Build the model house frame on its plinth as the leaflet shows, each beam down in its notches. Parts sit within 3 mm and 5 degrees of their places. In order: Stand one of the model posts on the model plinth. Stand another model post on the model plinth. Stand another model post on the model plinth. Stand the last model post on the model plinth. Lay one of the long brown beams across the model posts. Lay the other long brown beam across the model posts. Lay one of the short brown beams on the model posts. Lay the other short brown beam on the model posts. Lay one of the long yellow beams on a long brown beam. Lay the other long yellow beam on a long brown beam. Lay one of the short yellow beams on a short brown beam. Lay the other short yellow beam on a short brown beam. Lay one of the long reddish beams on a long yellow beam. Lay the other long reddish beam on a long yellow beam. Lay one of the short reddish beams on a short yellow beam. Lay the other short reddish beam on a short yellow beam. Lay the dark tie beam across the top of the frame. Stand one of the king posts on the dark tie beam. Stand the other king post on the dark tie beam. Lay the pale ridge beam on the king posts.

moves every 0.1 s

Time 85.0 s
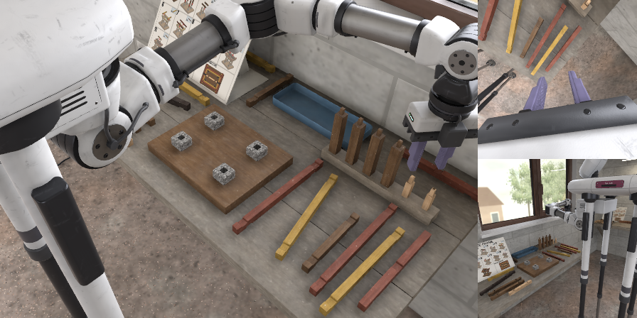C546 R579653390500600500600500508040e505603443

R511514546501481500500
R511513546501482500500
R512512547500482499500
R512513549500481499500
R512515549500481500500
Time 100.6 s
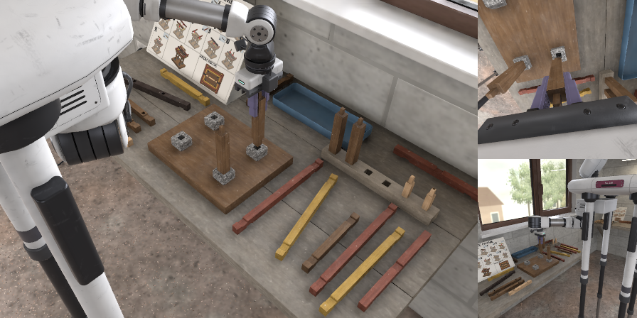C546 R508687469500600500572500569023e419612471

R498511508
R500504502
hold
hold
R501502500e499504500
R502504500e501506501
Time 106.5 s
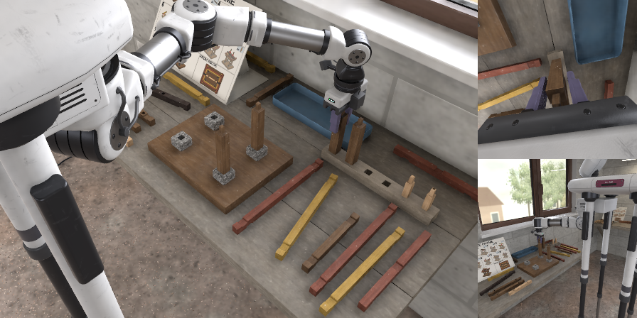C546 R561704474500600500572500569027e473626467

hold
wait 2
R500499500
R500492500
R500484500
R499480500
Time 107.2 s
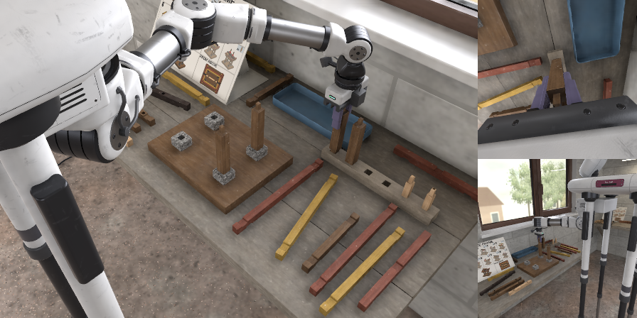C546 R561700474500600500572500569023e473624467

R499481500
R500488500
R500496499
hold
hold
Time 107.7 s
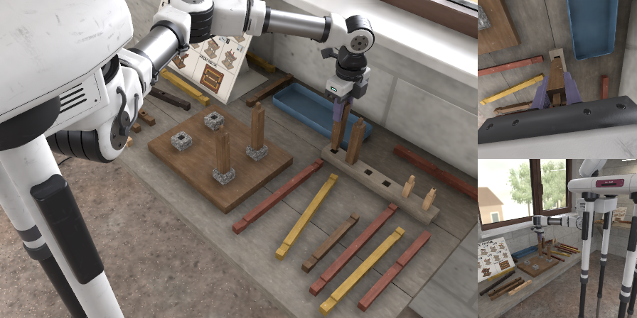C546 R561695474500600500572500569023e472621467

R490491503
R479482506
R467482510
R457488513
R452493515
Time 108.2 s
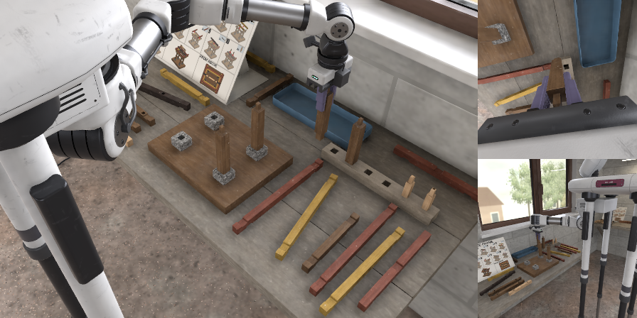C546 R547688478500600500572500569023e458616471

R451495516e451498507
R450495517
R450495517
R451495516
R452495515
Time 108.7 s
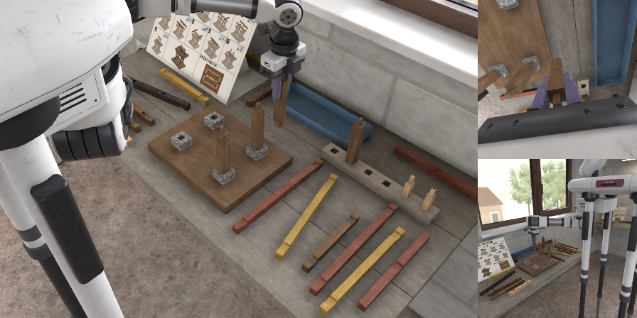C546 R521686487500600500572500569023e432614473

R451496516500500500500
R450497516
R449497516
R449498516
R451501516
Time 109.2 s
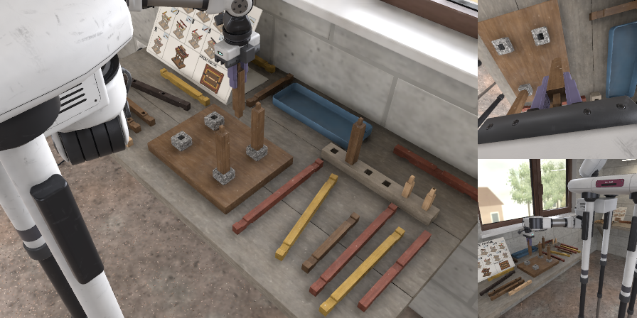C546 R493684495501600500572499569023e408612467

R456504516
R468511512
R481515507
R492511503
hold
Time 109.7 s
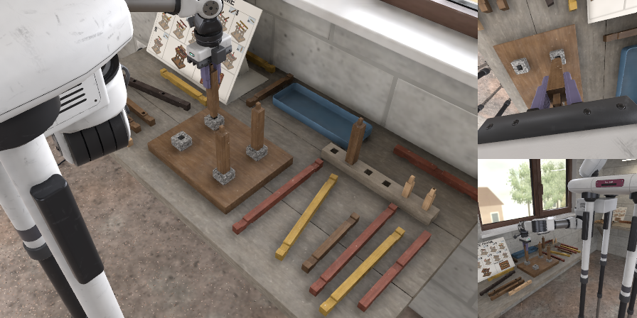C546 R478689501500600500572500569023e398614463

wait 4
R500499500
hold
R500499500
hold
hold
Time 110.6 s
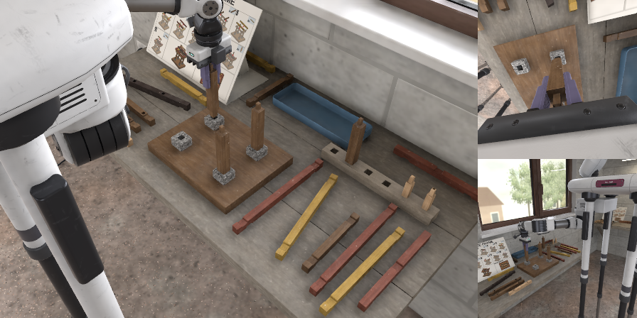C546 R478689501500600500572500569023e398614463

R501503500
R501506501
R501507501
R501508500
R501510500
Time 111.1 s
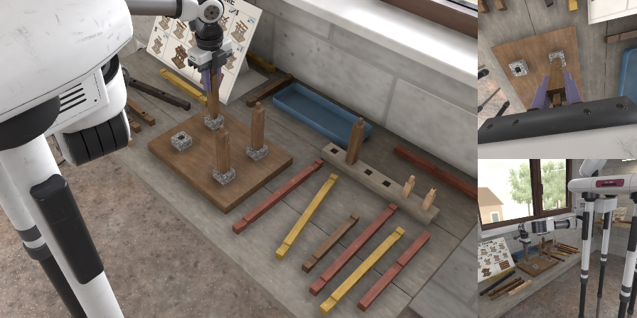C546 R479692501500600501572500569023e398615463

R501513499
R501512500
R500509500
R500504500
hold
R501501499
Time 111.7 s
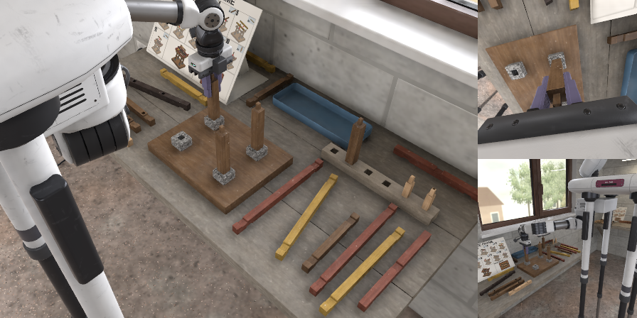C546 R479697501500600500572500569023e399617464

hold
R500501499500500500517
hold
hold
hold
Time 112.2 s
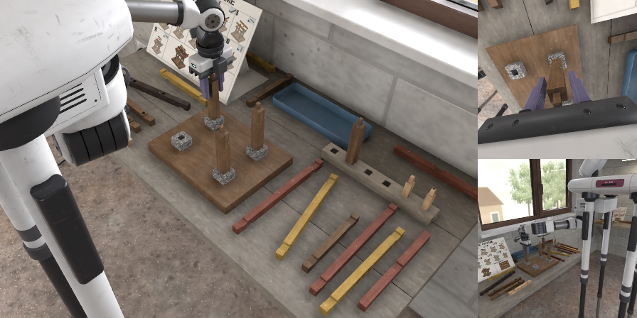C546 R479697501500600501572500569040e399617464

R500497501
R501485500
R502470500
R506459498
R512455495
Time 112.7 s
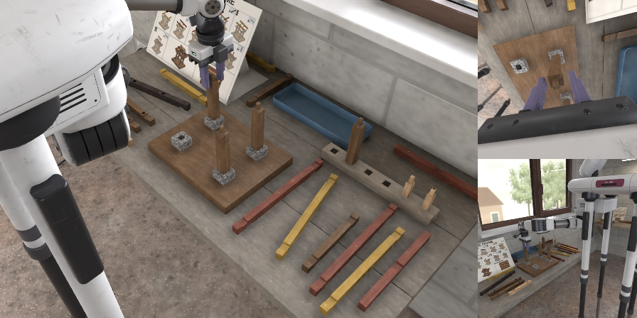C546 R480685501500600501572500570040e399611463

R526464489
R540478484e527493511
R547490481
R549497480
R549500479
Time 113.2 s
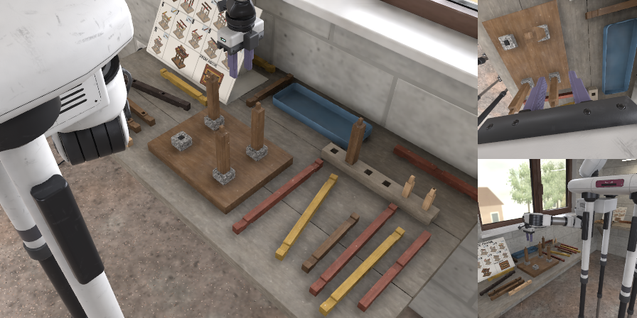C546 R501674492500600500572500569040e414607469

R550502479
R551502480
R552502481
R552502480500500499500
R551502479
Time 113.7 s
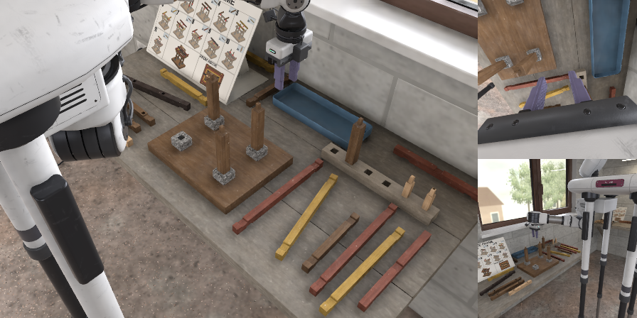C546 R526675482499600500572500569040e439608472

R549502479
R549502480
R550502481
R551503481
R550507481
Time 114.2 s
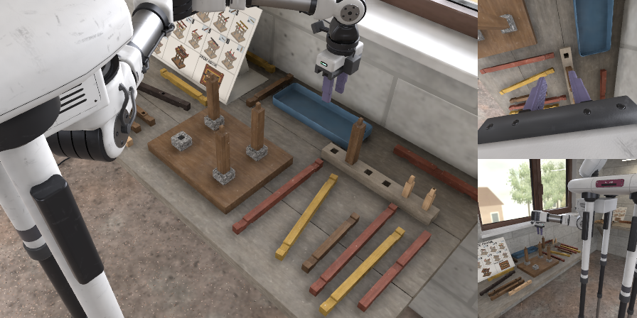C546 R556676470500600500572500570040e466610469

R546511482
R533516487
R519518493
R507512498
R502504500
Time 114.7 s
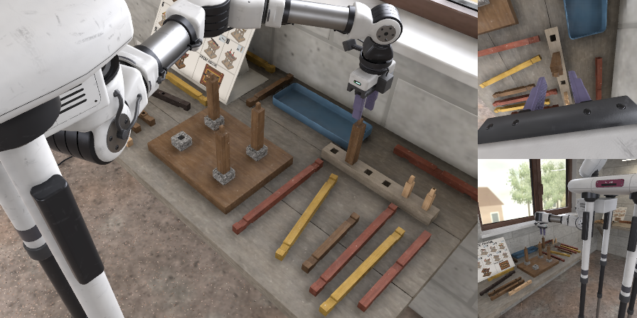C546 R571684464500600500572500570040e481615463

hold
hold
R500513500
R500526500
R499536500
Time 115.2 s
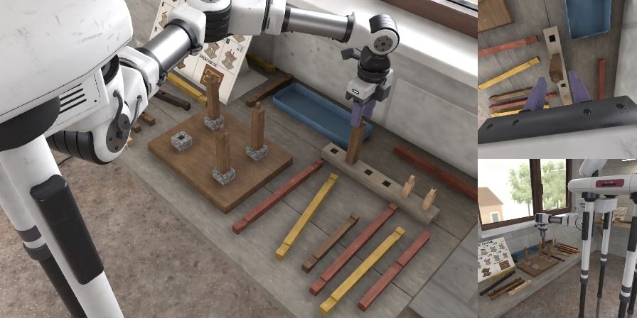C546 R571691464500600500572500569040e481618463

R499538500
R499533499
R500523499
R500511500
hold
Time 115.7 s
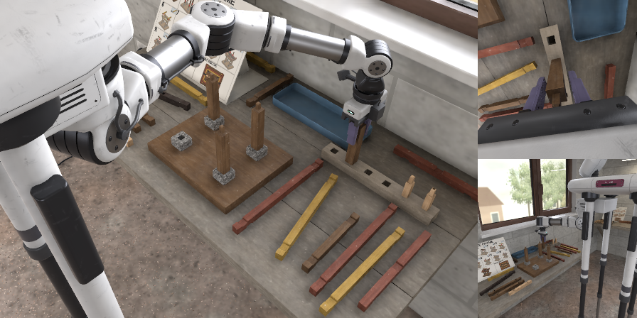C546 R571704464500600500572500569040e482625462

hold
R500500500500500500460
hold
hold
hold
hold
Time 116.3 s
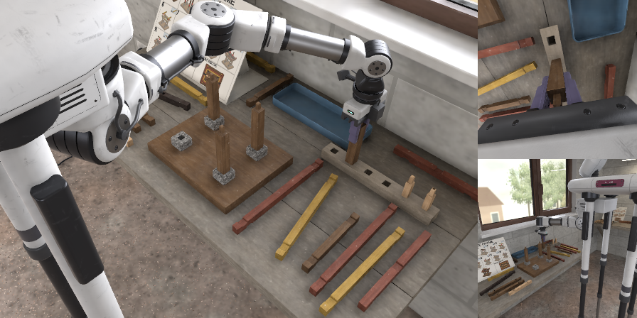C546 R571704464500600500572500569024e482625462

hold
R500499500
R500492500
R501484500
R500479500
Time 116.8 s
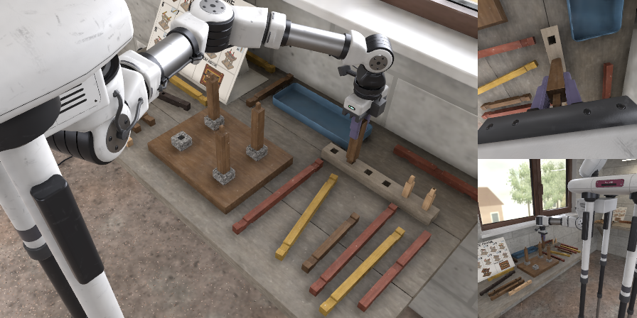C546 R571700464500600500572500569023e482623462

R500480500
R500487501
hold
hold
hold
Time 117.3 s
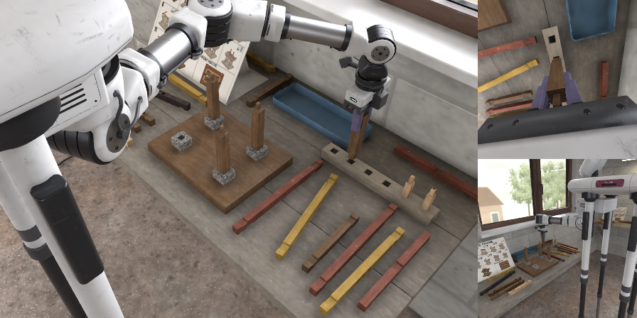C546 R571695464500600500572500569023e481621463

R498484500
R494468501
R484457503
R473457506
R463463510
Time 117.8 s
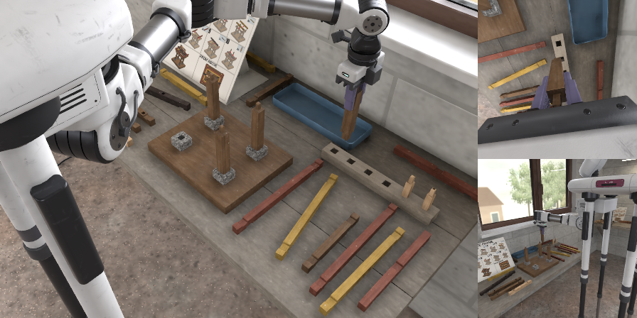C546 R562677466501600501572499569023e474611466

R456472513
R450480515
R446485516
R446490515
R447494515
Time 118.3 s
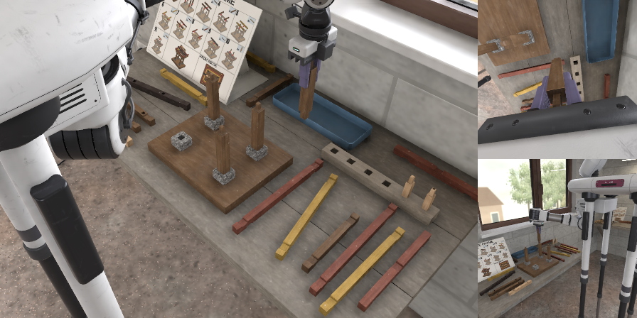C546 R535668474501600501572499569023e447604472

R447497515e449500501
R447498516
R447498515
R447496514
R446496510
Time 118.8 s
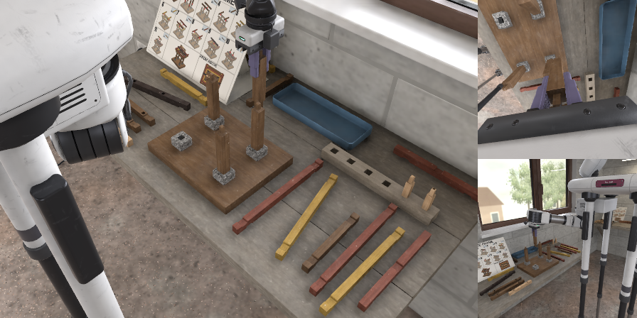C546 R506666482501600501572499569023e419603469

R445496507
R443496505
R442495503
R442497498
R445502493
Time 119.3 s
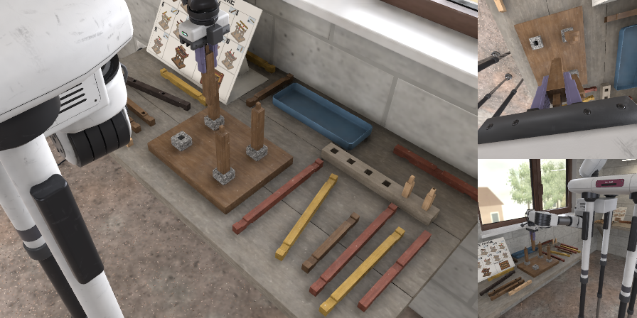C546 R475664483501600501572499569023e391602457

R450514491
R457528492
R469541493
R481547495
R491543498
